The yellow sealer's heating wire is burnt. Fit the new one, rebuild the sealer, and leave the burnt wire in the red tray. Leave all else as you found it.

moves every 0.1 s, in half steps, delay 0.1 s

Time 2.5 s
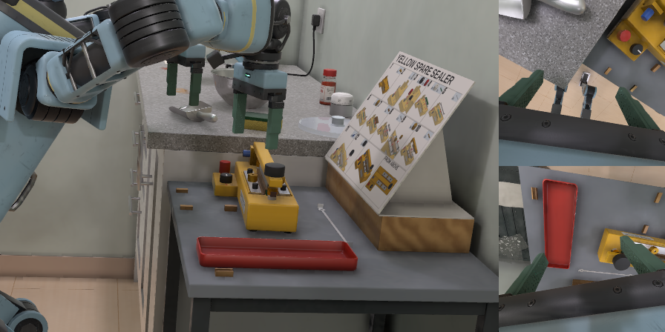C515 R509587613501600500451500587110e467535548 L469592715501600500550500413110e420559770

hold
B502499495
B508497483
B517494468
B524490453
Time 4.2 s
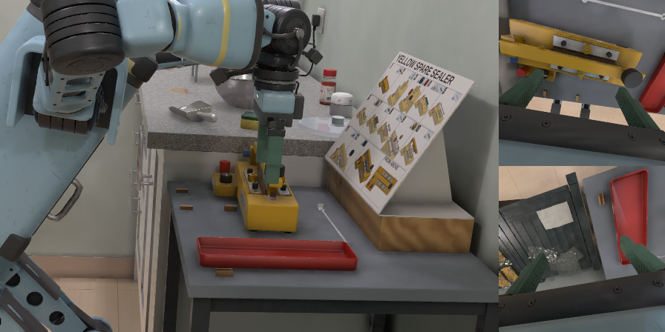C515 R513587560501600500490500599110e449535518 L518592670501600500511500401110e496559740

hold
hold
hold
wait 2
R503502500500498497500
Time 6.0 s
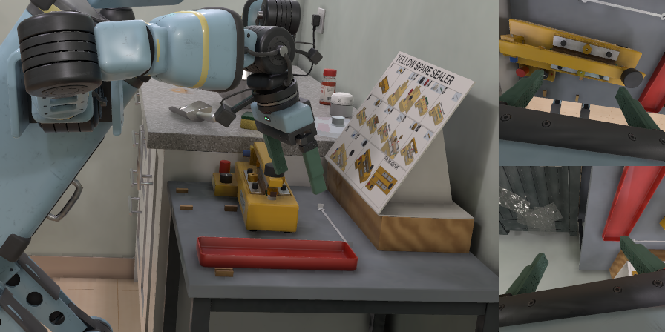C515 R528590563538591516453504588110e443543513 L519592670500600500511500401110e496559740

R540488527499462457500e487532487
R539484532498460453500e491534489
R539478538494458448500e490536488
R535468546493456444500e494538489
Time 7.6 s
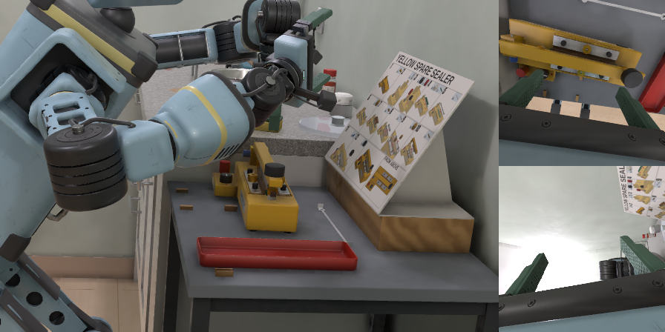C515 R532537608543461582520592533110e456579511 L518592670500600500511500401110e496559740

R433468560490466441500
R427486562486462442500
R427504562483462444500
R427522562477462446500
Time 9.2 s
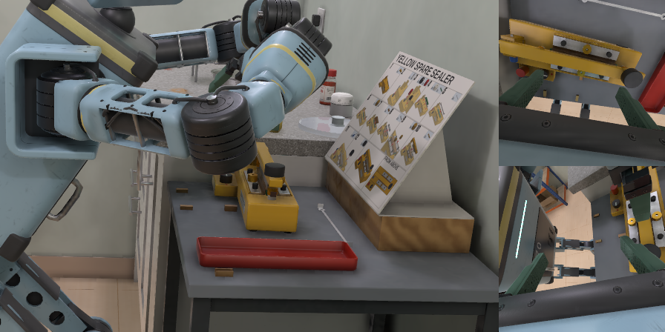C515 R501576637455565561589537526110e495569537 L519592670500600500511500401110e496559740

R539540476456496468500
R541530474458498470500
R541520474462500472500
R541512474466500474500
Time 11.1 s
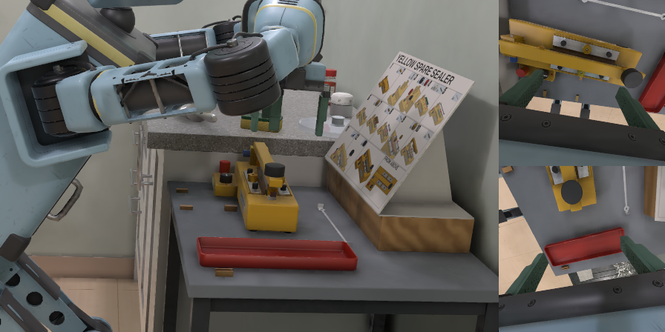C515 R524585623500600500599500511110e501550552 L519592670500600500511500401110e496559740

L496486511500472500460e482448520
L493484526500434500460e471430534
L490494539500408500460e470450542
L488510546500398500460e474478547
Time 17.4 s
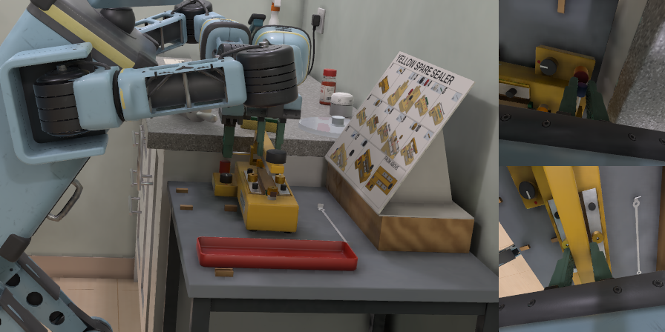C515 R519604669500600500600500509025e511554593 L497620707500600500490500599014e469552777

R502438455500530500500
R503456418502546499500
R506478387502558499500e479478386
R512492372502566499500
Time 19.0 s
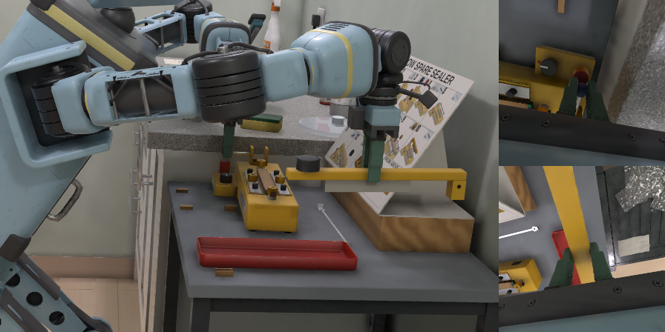C515 R564596587504600502514501401025e498554545 L497620707500600500490500599014e469552777

R539594478e513536507
R516616492e507544497
R504618502e502548493
R498600504
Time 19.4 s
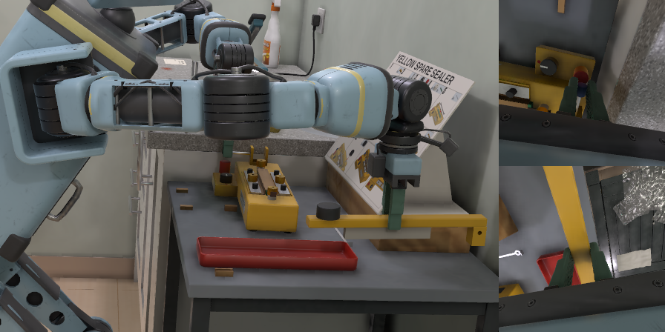C515 R570615584505600501513501401025e500560546 L497620707500600500490500599014e469552777

R500574503500498500500
R500546503
R500530503
R498516501
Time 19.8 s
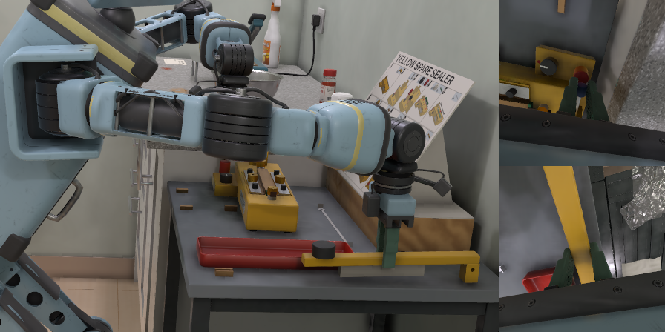C515 R570630585505600501514501401025e501568546 L497620707500600500490500599014e469552777

R500508500
R499510498
hold
hold
R500506500500500500521 L518500500
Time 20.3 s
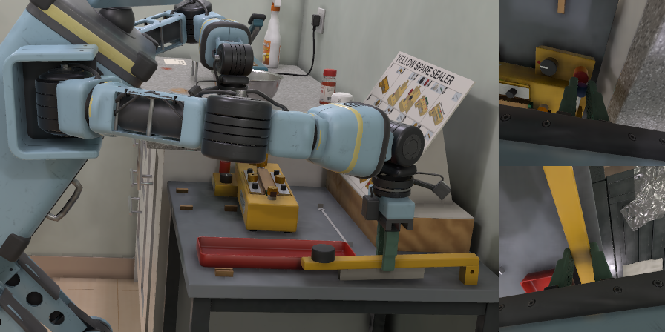C515 R570631585505600502514501401025e501569546 L497620707500600500490500599014e469552777

R500500500 L535500502
R500492500 L538500503
R500484500 L533500502
R500476500 L524500501
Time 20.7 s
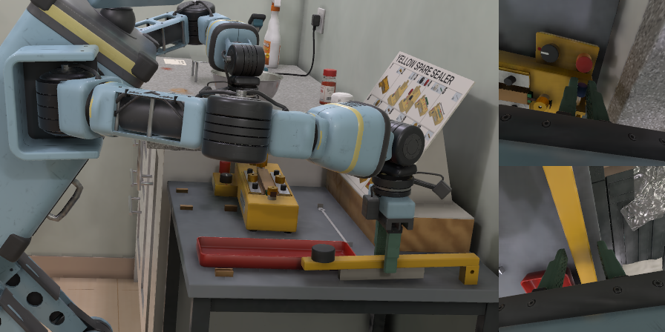C515 R570630585505600502514501401046e501569545 L504620708500600500490500599014e470553776

R498468504500502500500 L518500500
R489462522500514500500
R478460546501528502500 L503500500
R462468577501542502500
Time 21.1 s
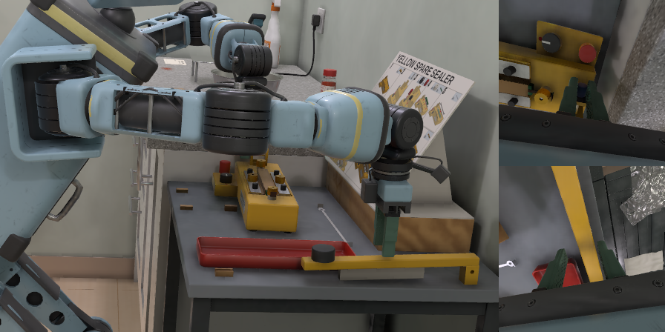C515 R567622589505600502504501400046e501565546 L507620708500600500490500599014e472553775

R451480602501552502483e513476526 L500500500500500500516
R446486614501558502500e517476537 Le500496497
R444486615503558503500e522478546
R443488611503558503500 L498494501
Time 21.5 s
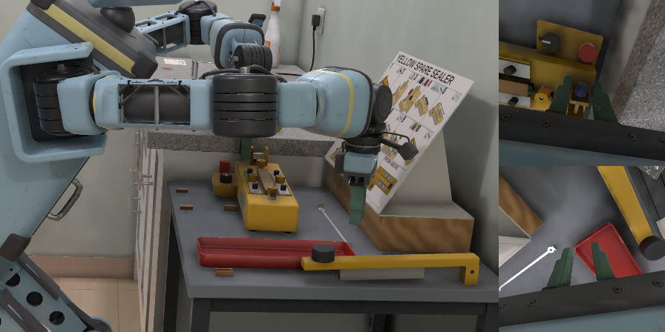C515 R557619610504600501468502405029e503561551 L507620708500600500490500599030e472552775

R446484614501558502500 L500480500
R443490614503558503500 L500468500
R444488615501558502500 L501456502500508500500
R446488611501556502500 L502448512500544500500
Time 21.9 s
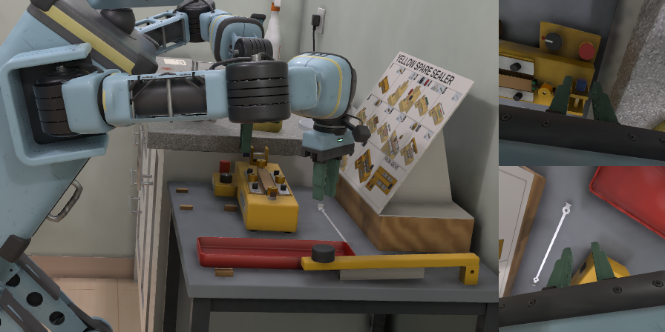C515 R544616634502600501431502428029e508557563 L507615708500600500491500600030e471551775

R446488608501554502500 L505444525500582500500
R451488604501552502500e510480582 L508448535500598500500
R451490602501552502500e505478586 L510456541500600500500
R459500582501544502500 L511460545500600500500
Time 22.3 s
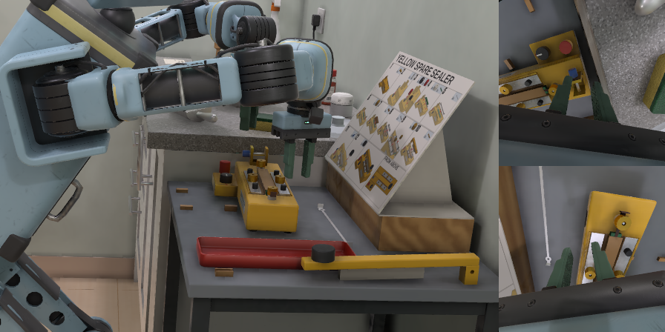C515 R531613660501600500406501465029e511552586 L508602715501600500556500583030e466550779

R470512561501534502500 L511462548500600500500
R482516538501522502500 L511468545500598500500
R494514515 L510480544500592500500
R498510501 L507490533500570500500
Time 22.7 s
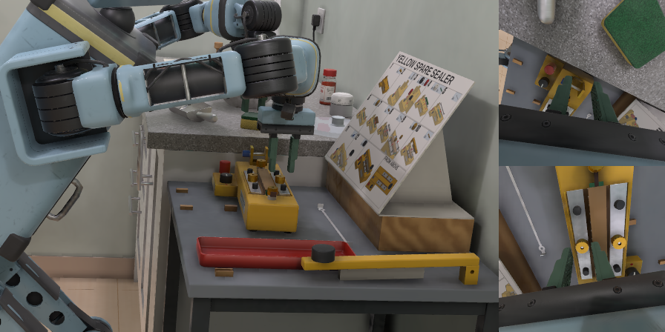C515 R526616669500600501402500482029e511553594 L510595725500600499597500525030e461553783

L504498515503534500500
L503500503e500492497
R502500499 L500500500500500500500
hold
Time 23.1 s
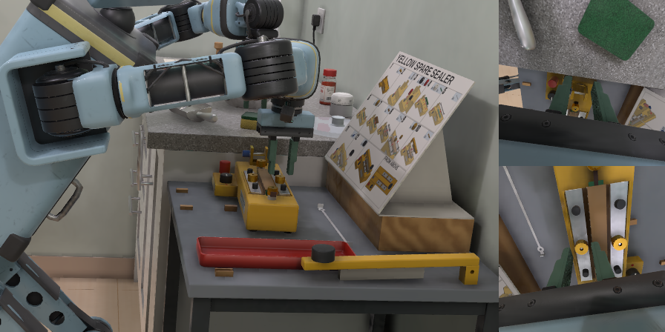C515 R526616669500600501402500481029e511553594 L511595727500600500600500510030e461553784

hold
R500502500
R500506500
R500510500
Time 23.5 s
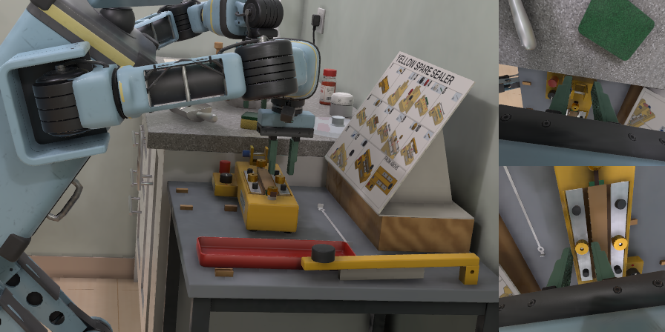C515 R526617669500600501402500481029e511554594 L511595727500600500599500510030e460553784

R500510500
R500508500
R500506500500502500480
hold
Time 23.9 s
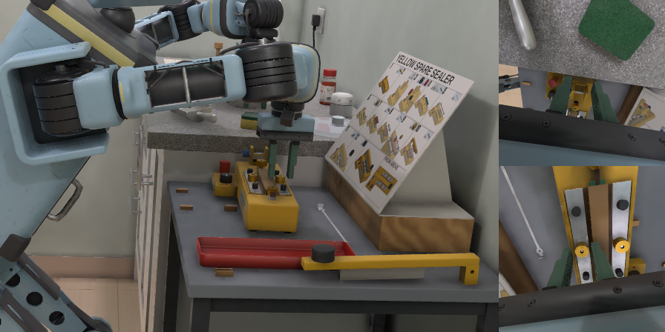C515 R526619669500600501402500482021e511554594 L511595727500600500599500510030e460553784

hold
hold
R500502500500492500500
R500502500500450500500
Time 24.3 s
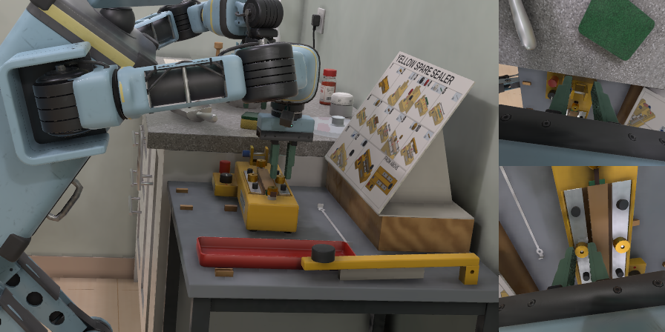C515 R526619669500600501402500482020e511554594 L511595727500600500599500510030e460553784

R500502500500406500500
R500502500500386500500
R500502500500382500500
R500502500500380500500
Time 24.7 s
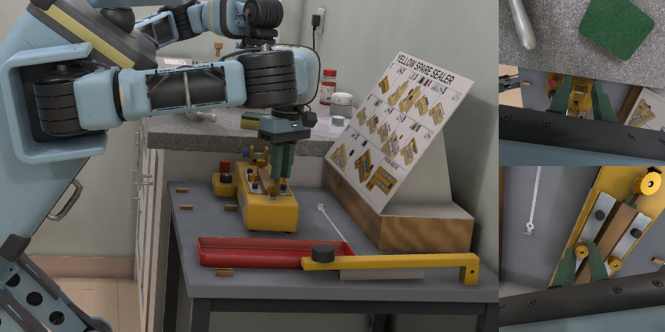C515 R526619669500600501435501424020e512557594 L511595727500600500599500510030e460553784

R500502500500380500500e502508499
R500502500500382500500
R500502500500382500500
R500502500500382500500
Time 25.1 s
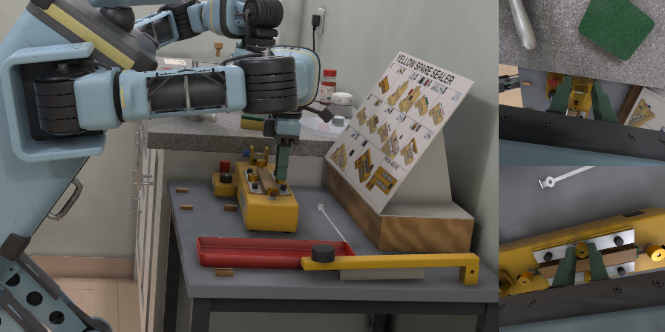C515 R526619669500600501529501404020e513560593 L511595727500600500599500510030e460553784

R500502500500382500500
R500502500500382500500
R500502500500382500500
R500502500500382500500
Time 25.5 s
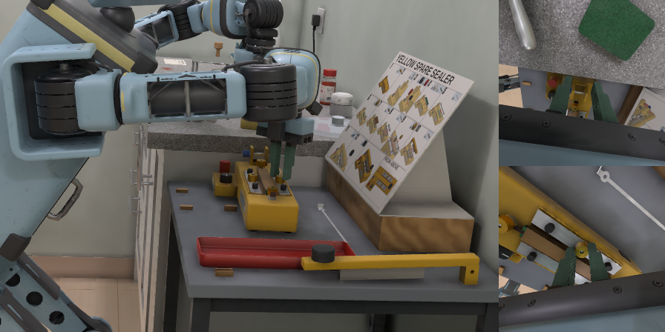C515 R526618669500600501593500462020e513563593 L511595727500600500599500510030e460553784

R500502500500382500500
R500502500500382500500
R500502500500382500500e501502504
R500502500500382500500
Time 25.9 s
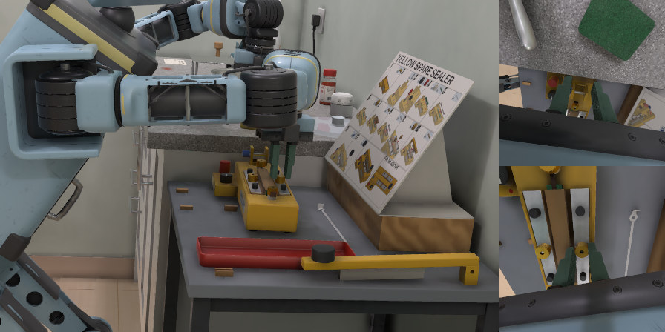C515 R526618669500600501588499548020e513564593 L511595727500600500599500510030e460553784

R500502500500382500500
R500502500500382500500
R500502500500384500500
R500502500500384500500
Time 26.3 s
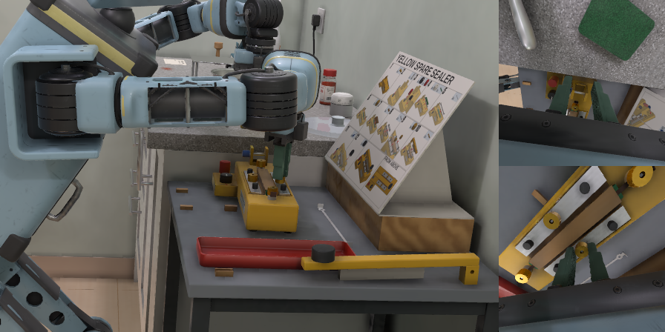C515 R526618669500600501519499598020e513566593 L511595727500600500599500510030e460553784

R500502500500382500500
R501502502500380500500
R501502502500382500500e500502500
R501502502500382500500
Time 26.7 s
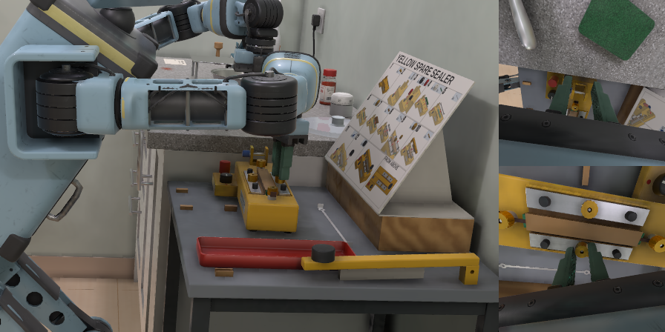C515 R526618669500600501444499583020e513567593 L511595727500600500599500510030e460553784

R501502502500390500500
R501502502502432499500
R501502502502476499500
R500502503500496500500
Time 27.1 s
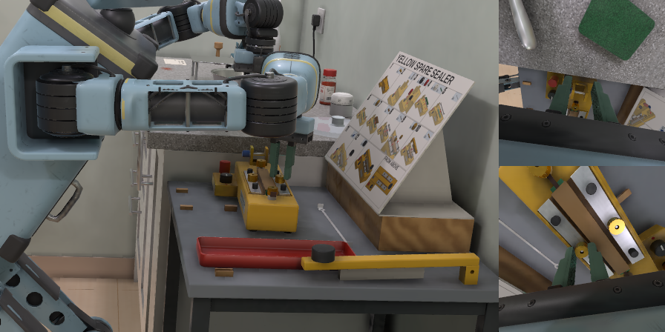C515 R526618669500600501406500534020e513568593 L511595727500600500599500510030e460553784

hold
R500502503500508500514
R501502502500548500510
R500502500500590500500
